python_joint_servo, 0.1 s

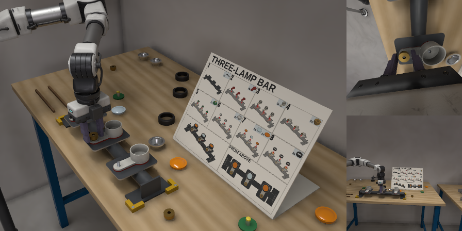R joints 11 97 96 116 86 82 138, 399 -413 80, -1 0 -100, 100 10 -1, 36. Torso joints 683. Base. Camera 67 -1261 711, 50 68 -54, 80 -60 -1
arm.servo_j([0.198, 1.686, 1.672, 2.018, 1.504, 1.423, 2.411])
arm.gripper.move(0.036)
torso.move(0.683)
base.move(0.000, 0.000, 0.000)

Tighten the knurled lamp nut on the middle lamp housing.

arm.servo_j([0.204, 1.699, 1.681, 2.013, 1.492, 1.416, 2.012])
